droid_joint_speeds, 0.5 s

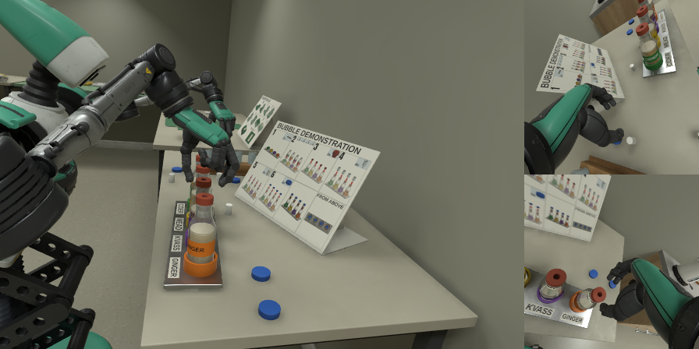R joints 123 67 -70 131 82 -102 70, 452 -209 1017, 0 0 -100, 98 -19 0, 47, tips 15 15 124, 24 78 125, 6 78 125, -10 40 66, -21 39 59. L joints 101 72 -61 89 113 -87 -41, 540 339 970, 0 0 -100, -47 88 0, 48, tips 15 -15 124, 24 -77 125, 6 -78 125, -10 -40 66, -22 -39 59. Torso joints 129. Base. Camera 385 -835 1231, 26 92 -30, 96 -24 12

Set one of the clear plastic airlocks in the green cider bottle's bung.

[0.00, 0.00, 0.00, 0.00, 0.00, 0.00, 0.00, 0.50, 0.000, 0.000, 0.000, 0.000, 0.000, 0.000, 0.000, 0.000, 0.000, 0.000, 0.000, 0.000, 0.000, 0.000, 0.000, -0.03, -0.12, 0.01, -0.78, -0.15, -0.10, -0.43, 0.50, 0.000, 0.000, 0.000, 0.000, 0.000, 0.000, 0.000, 0.000, 0.000, 0.000, 0.000, 0.000, 0.000, 0.000, 0.000, 0.000, 0.000, 0.000, 0.000]
